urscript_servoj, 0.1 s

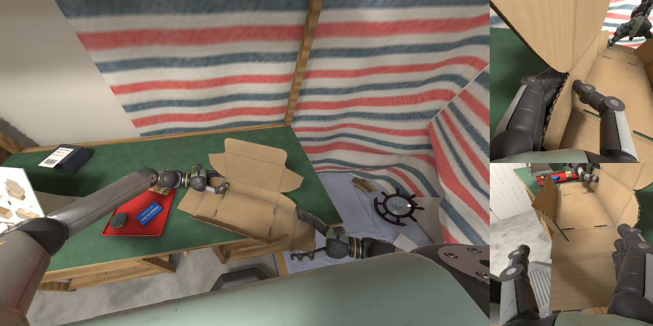R joints 42 93 -122 126 27 30 123, 266 -229 783, 47 83 -31, 87 -50 0, 126, tips 0 -74 145, 23 73 147, 0 72 147, -23 73 147. L joints 51 38 -78 79 -33 44 125, 521 -2 789, -10 -97 -21, -100 10 2, 0, tips 0 10 142, 23 -6 146, 0 -5 146, -23 -4 145. Torso joints 656. Base. Head -10 50. Camera 128 -14 1379, 63 -11 -77, -17 -99 0
servoj([0.7272, 1.6253, -2.1274, 2.1921, 0.4636, 0.5176, 2.1486]) # right
rq_move(0) # right
set_thumb([0.000, -0.074, 0.145]) # right
set_index([0.023, 0.073, 0.147]) # right
set_middle([0.000, 0.072, 0.147]) # right
set_ring([-0.023, 0.073, 0.147]) # right
servoj([0.8959, 0.6669, -1.3567, 1.3706, -0.5752, 0.7630, 2.1764]) # left
rq_move(255) # left
set_thumb([0.000, 0.010, 0.142]) # left
set_index([0.023, -0.006, 0.146]) # left
set_middle([0.000, -0.005, 0.146]) # left
set_ring([-0.023, -0.004, 0.145]) # left
set_torso([0.656])
set_base([0.000, 0.000, 0.0000])
set_head([-0.1733, 0.8729])

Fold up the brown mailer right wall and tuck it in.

servoj([0.7126, 1.6028, -2.1395, 2.1823, 0.4859, 0.5130, 2.1382]) # right
set_thumb([0.000, -0.075, 0.145]) # right
set_index([0.023, 0.072, 0.147]) # right
set_middle([0.000, 0.073, 0.146]) # right
servoj([0.8900, 0.6663, -1.3563, 1.3662, -0.5706, 0.7659, 2.1731]) # left
set_thumb([0.000, -0.010, 0.132]) # left
set_index([0.023, 0.016, 0.133]) # left
set_middle([0.000, 0.007, 0.140]) # left
set_ring([-0.023, 0.011, 0.137]) # left
set_base([0.000, 0.000, -0.0001])
